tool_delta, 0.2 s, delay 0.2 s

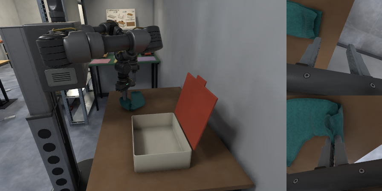R -129 466 961, -2 99 12, -56 9 -82, 5. L -86 452 1269, 1 100 -8, -19 8 98, 50. Base. Camera 546, -1 43 90, 100 3 0

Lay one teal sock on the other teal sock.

R491434489512490471497 L500500500 B500500500
